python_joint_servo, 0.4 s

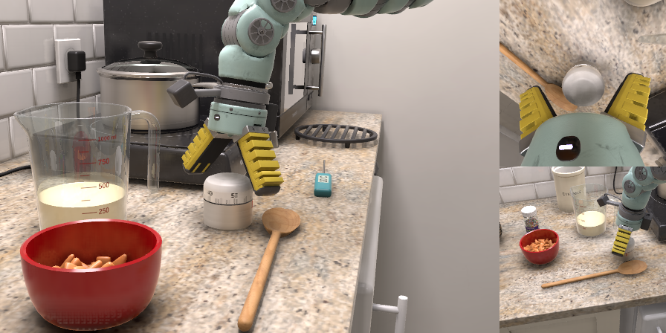R joints -39 15 -24 8 -28 -26 -27, 330 445 53, -4 17 -98, 97 26 0, 87. Torso joints 801. Camera -272 783 256, 82 -51 -25, -52 -86 3
arm.servo_j([-0.680, 0.261, -0.422, 0.133, -0.484, -0.455, -0.464])
arm.gripper.move(0.087)
torso.move(0.801)

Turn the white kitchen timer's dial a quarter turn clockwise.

arm.gripper.move(0.042)
